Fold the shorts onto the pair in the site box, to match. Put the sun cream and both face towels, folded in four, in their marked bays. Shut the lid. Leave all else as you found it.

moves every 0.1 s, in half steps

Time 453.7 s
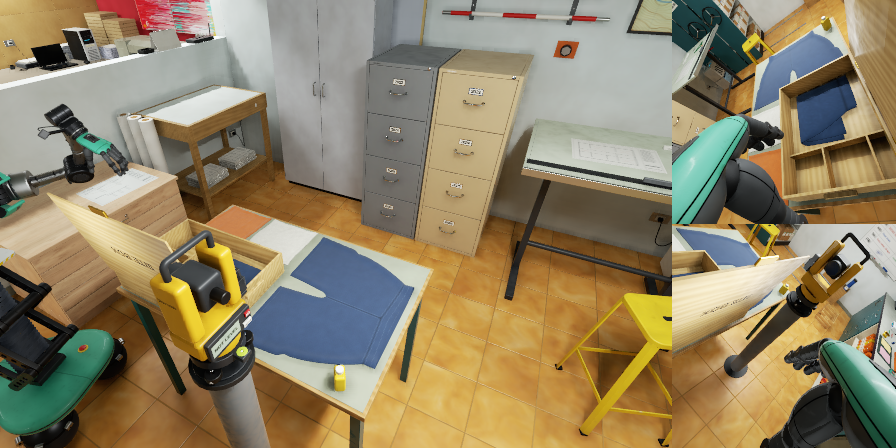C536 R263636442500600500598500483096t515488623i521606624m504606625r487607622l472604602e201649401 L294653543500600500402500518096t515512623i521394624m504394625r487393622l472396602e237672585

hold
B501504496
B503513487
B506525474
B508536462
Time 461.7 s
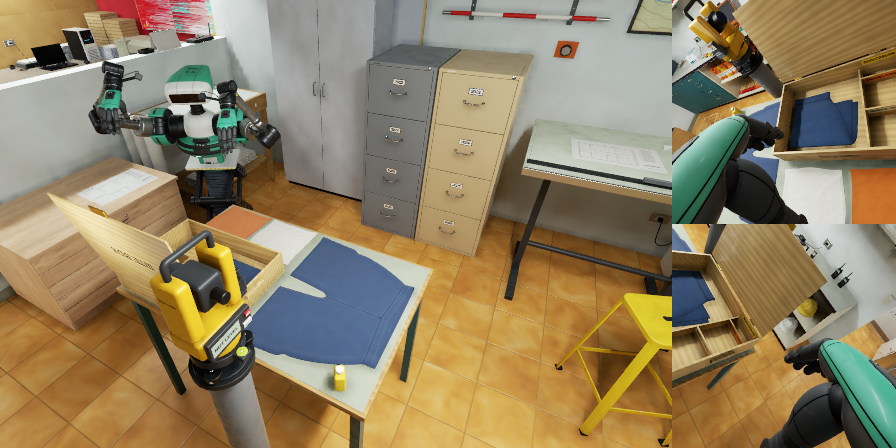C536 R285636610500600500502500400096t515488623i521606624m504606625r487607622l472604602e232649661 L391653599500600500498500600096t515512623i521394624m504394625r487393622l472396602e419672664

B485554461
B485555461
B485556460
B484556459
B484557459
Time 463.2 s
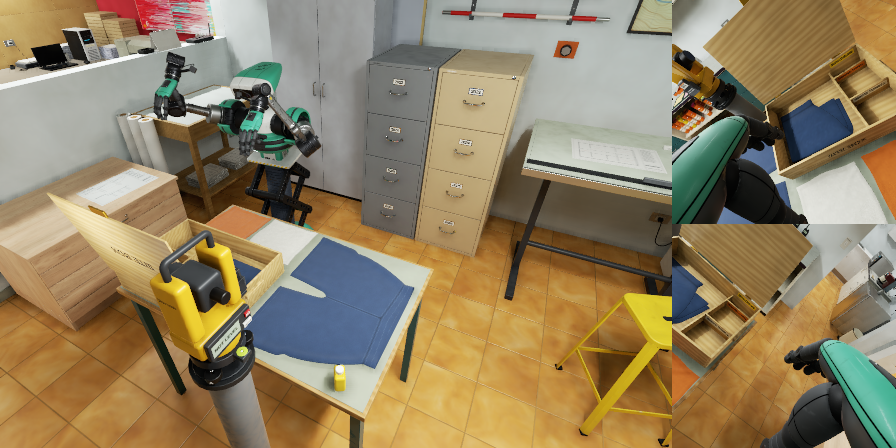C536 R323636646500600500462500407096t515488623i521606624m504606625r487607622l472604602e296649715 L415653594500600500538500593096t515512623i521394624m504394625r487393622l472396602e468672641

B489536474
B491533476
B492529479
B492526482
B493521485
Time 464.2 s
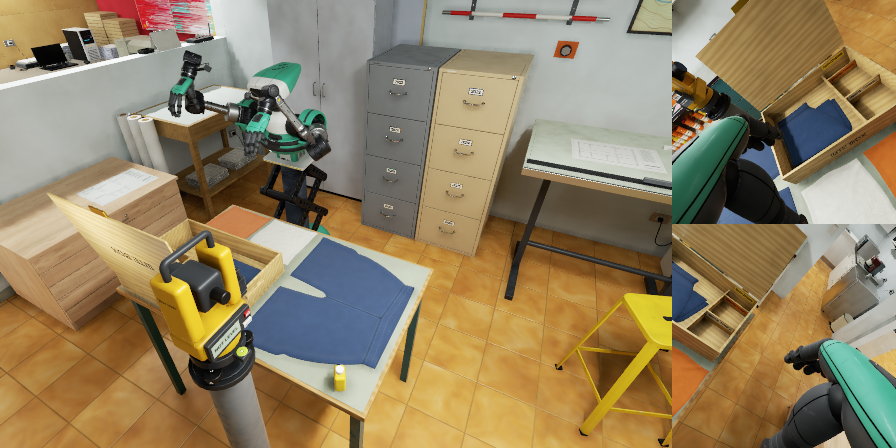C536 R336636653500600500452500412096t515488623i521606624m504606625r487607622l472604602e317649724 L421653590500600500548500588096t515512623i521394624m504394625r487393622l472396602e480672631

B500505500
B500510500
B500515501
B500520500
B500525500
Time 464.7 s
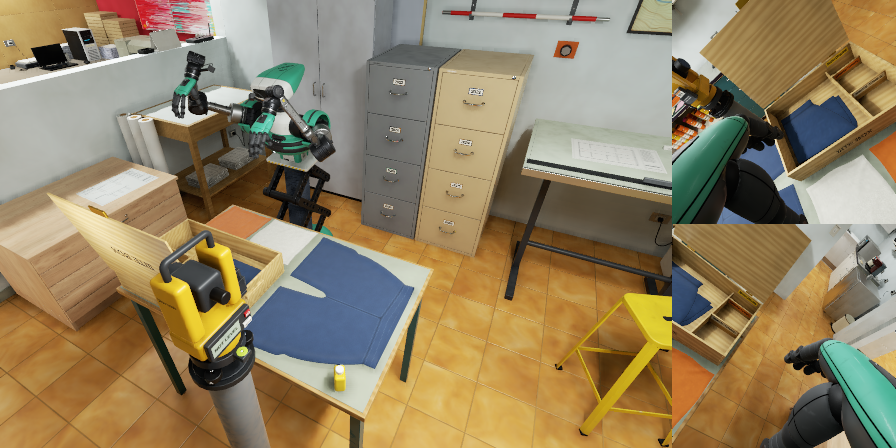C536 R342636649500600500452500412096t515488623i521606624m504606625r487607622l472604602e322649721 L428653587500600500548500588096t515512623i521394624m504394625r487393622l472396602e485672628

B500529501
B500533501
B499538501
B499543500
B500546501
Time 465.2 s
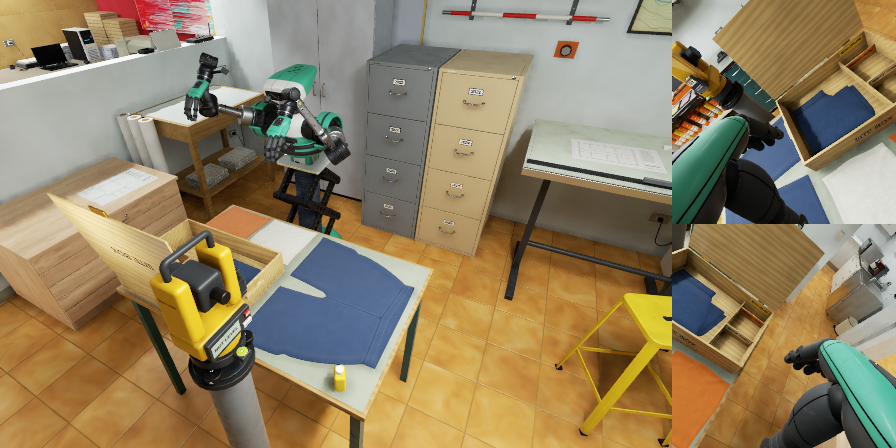C536 R359636640500600500452500412096t515488623i521606624m504606625r487607622l472604602e339649712 L445653578500600500548500588096t515512623i521394624m504394625r487393622l472396602e502672620

B500549501
B500552501
B500556501
B499558501
B499561501
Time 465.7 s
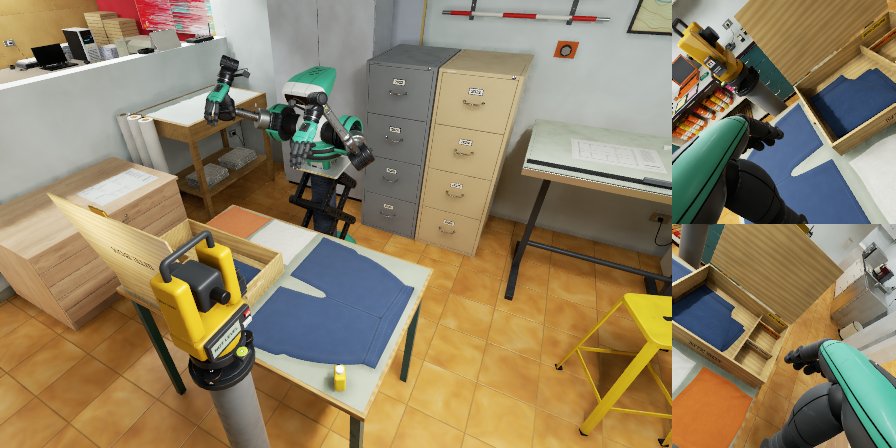C536 R382636627500600500452500412096t515488623i521606624m504606625r487607622l472604602e364649699 L469653565500600500548500588096t515512623i521394624m504394625r487393622l472396602e527672606

B500563501
B500564501
B499565501
B499566501
B500567501
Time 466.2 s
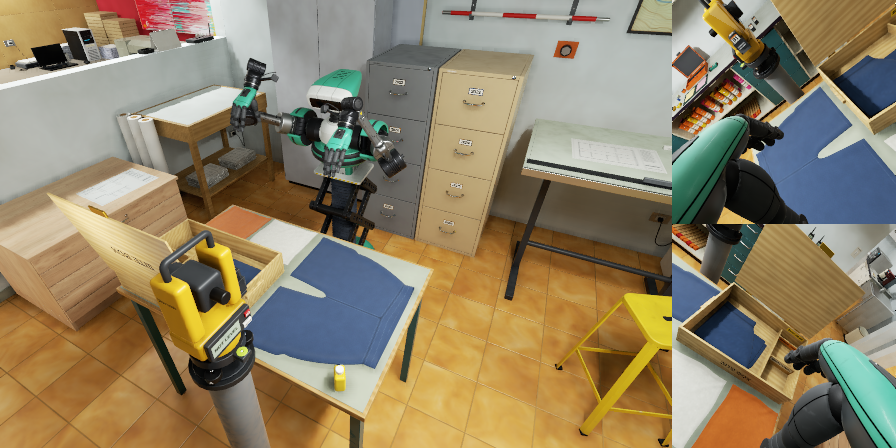C536 R413636611500600500453500412096t515488623i521606624m504606625r487607622l472604602e395649682 L500653549500600500547500588096t515512623i521394624m504394625r487393622l472396602e558672591

B500567502
B499566502
B499565501
B500565501
B500564501
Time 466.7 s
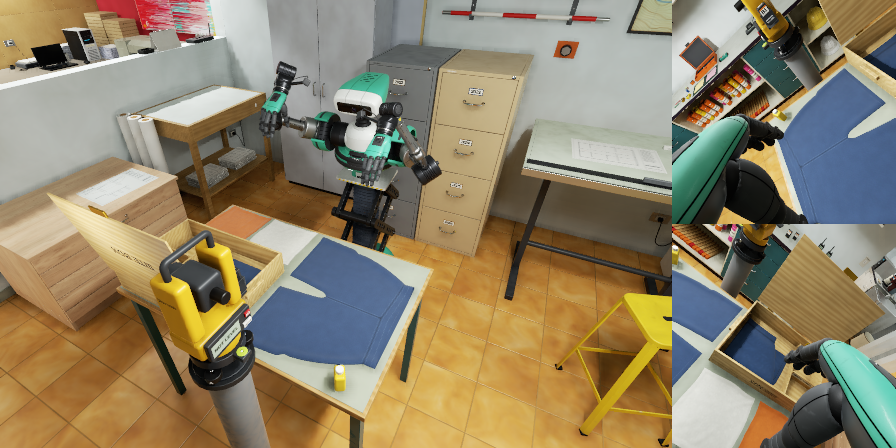C536 R445636594500600500453500412096t515488623i521606624m504606625r487607622l472604602e426649665 L532653533500600500547500588096t515512623i521394624m504394625r487393622l472396602e590672574

B499562501
B499560501
B500557501
B500554501
B499551501
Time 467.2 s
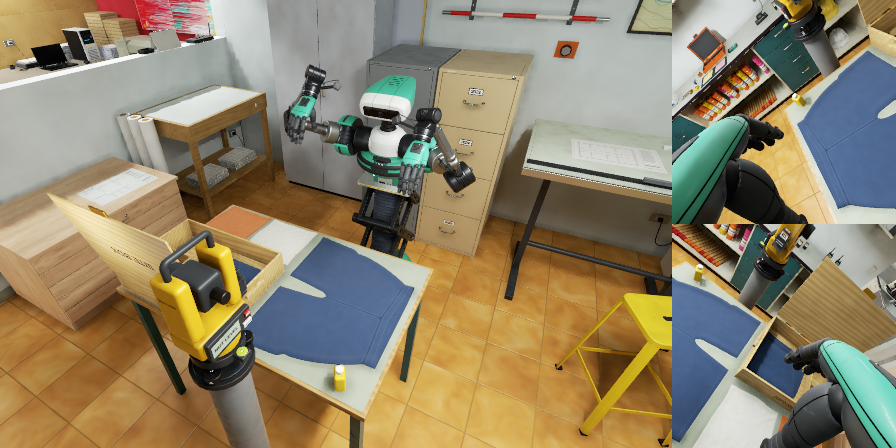C536 R476636578500600500454500411096t515488623i521606624m504606625r487607622l472604602e454649650 L563653517500600500546500589096t515512623i521394624m504394625r487393622l472396602e618672560

B499548501
B500544501
B500541501
B500537501
B500532500
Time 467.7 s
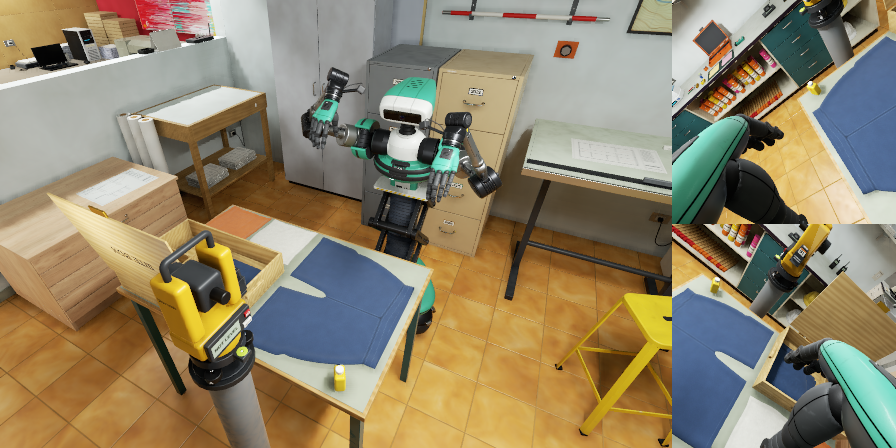C536 R494636568500600500454500411096t515488623i521606624m504606625r487607622l472604602e474649639 L582653508500600500546500589096t515512623i521394624m504394625r487393622l472396602e639672550

B500527500
B500523500
B500518501
B500513501
B500508500
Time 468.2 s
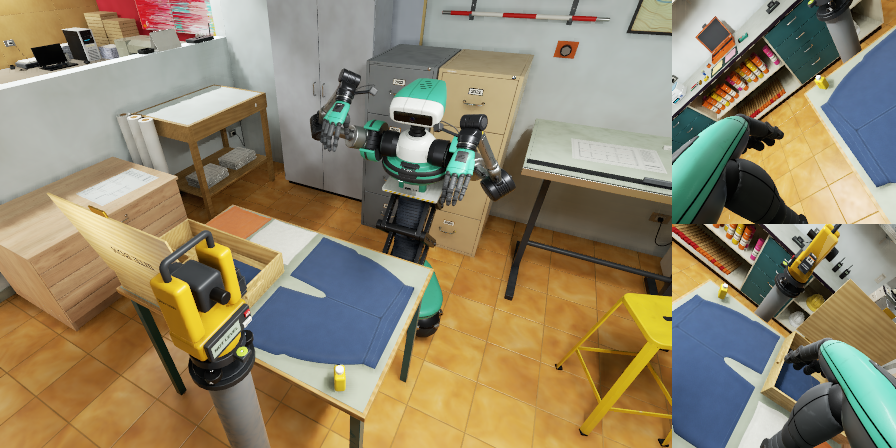C536 R505636563500600500454500411096t515488623i521606624m504606625r487607622l472604602e484649634 L592653502500600500546500589096t515512623i521394624m504394625r487393622l472396602e649672545

hold
hold
hold
hold
hold
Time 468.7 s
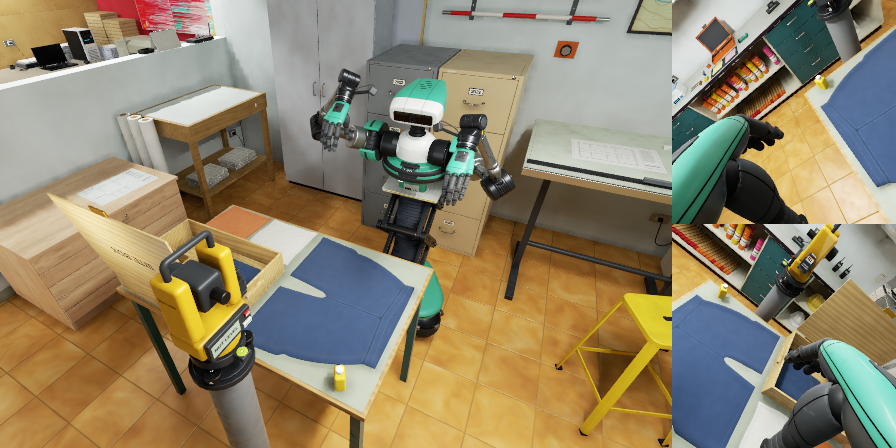C536 R505636563500600500454500411096t515488623i521606624m504606625r487607622l472604602e485649634 L592653502500600500546500589096t515512623i521394624m504394625r487393622l472396602e650672544

hold
hold
hold
R499500501 L499500501
R499510499e497508500 L499512499e500510497
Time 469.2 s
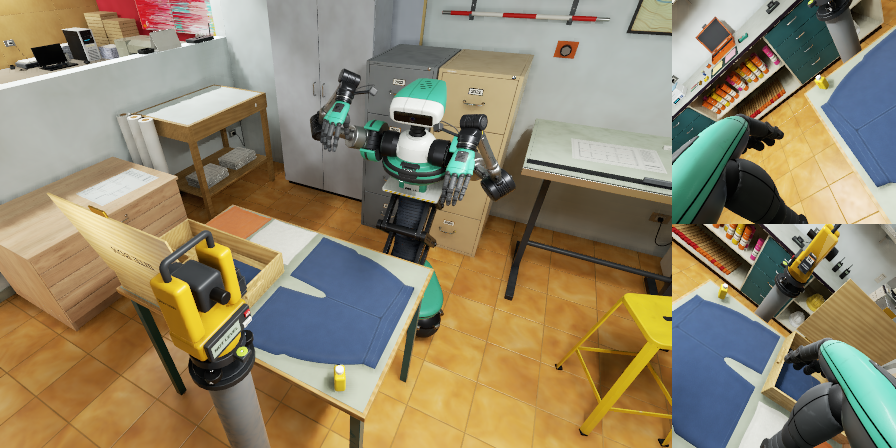C536 R505636563500600500454500411096t515488623i521606624m504606625r487607622l472604602e485649634 L592653502500600500546500589096t515512623i521394624m504394625r487393622l472396602e650672544

R498528496e494522500 L498528496e501526493
R498546493501500499500e491538498 L500546494501500499500e504542490
R497556494e487548496 L498556496e511548488
R497556497e487550496 L499556499e515548489
R500550500e490548493 L500550500e511546488
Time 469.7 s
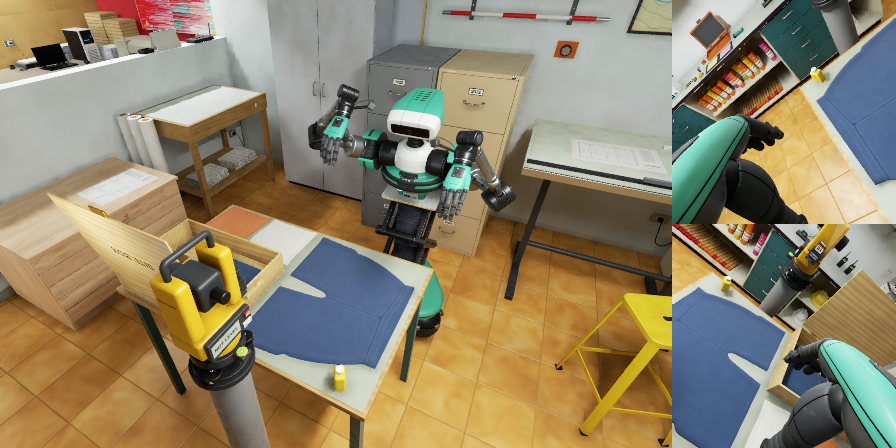C536 R504650561501600501454501411096t515488623i521606624m504606625r487607622l472604602e482660633 L591667501501600501546499589096t515512623i521394624m504394625r487393622l472396602e652683542

R503542503e493542493 L501542501e508542488
R502540504e491540495 L502540504e508540488
R502536504e491536498 L503536503e507536490
R503524506e497526497 L502522504e504528490
R503506508499500501500e503514497 L505506507e500514492
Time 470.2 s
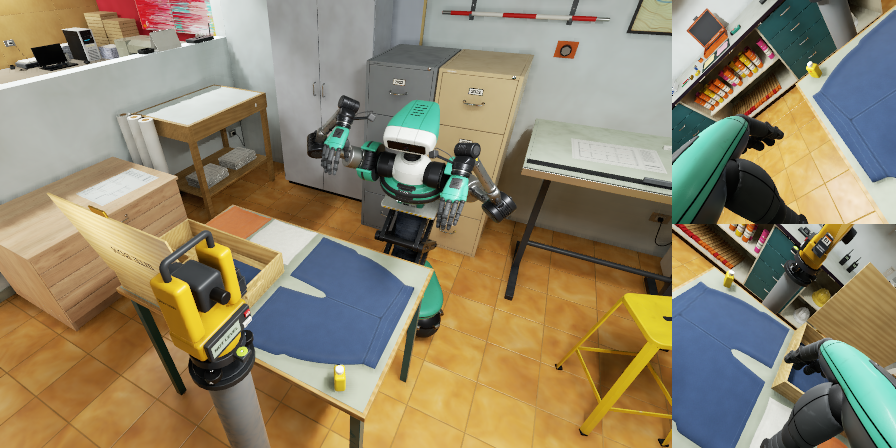C536 R505659562500600500454500411096t515488623i521606624m504606625r487607622l472604602e480670633 L592676502501600500546499589096t515512623i521394624m504394625r487393622l472396602e654693539

L505496507499500501500
R504494504
R503498503 L500498503
L500504500
hold
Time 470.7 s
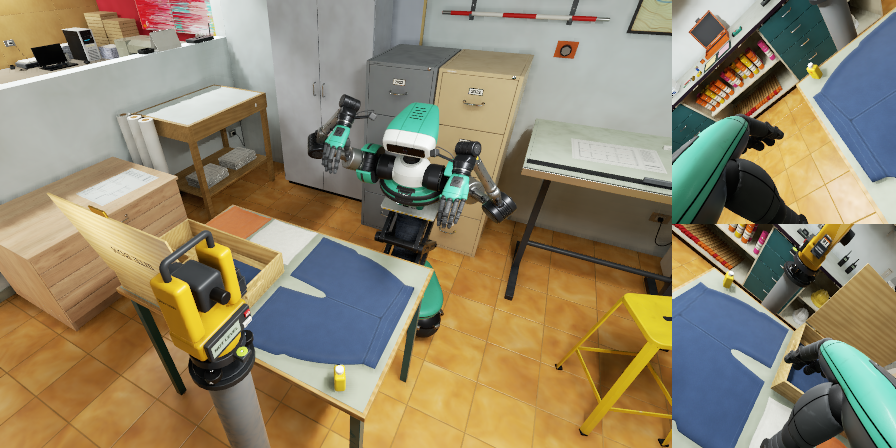C536 R505658563500600500454500411096t515488623i521606624m504606625r487607622l472604602e480671632 L592675503500600499546501589096t515512623i521394624m504394625r487393622l472396602e654693539

R500504497
R505506494500498494500
R514508491498498487500
R522514485496496478500
R530518479494496471500e490518496
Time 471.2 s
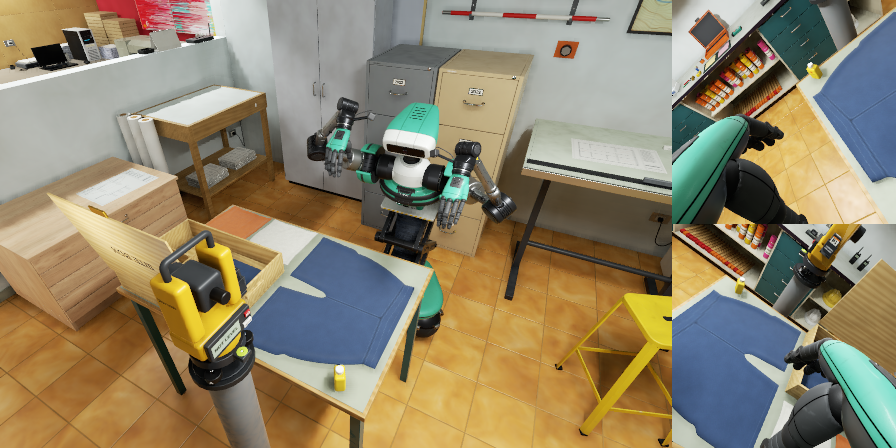C536 R508660561509600498456502410096t515488623i521606624m504606625r487607622l472604602e480673631 L592675502500600500546500589096t515512623i521394624m504394625r487393622l472396602e654693539

R540522474495496463500e490520496
R550520475496494453500e489526498
R558522475499496442500e487536494
R563514476500498432500e485542492
R567504480504500422500e484546494
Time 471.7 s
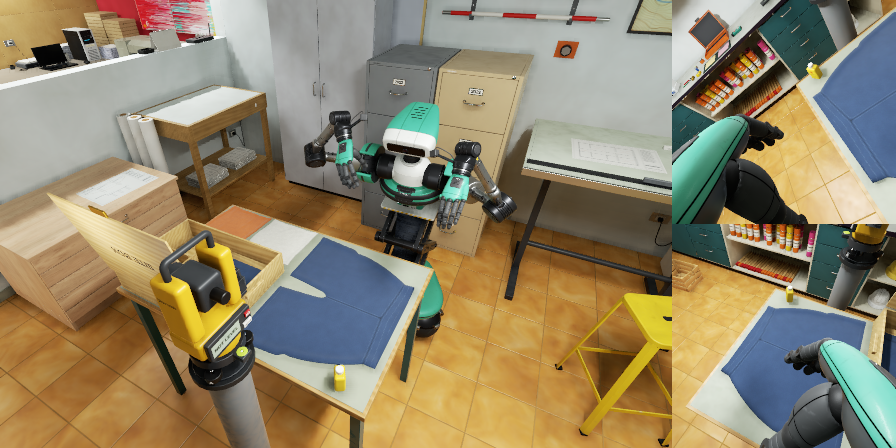C536 R526665554558581498465522409096t515488623i521606624m504606625r487607622l472604602e477680630 L592676502500600500546500589096t515512623i521394624m504394625r487393622l472396602e654693539

R569492487510502412500e484550496
R563476490518504403500e486552498
R551460492528506393500e486558498
R532442494536508387500e486560503
R510430498544506383500e486562509
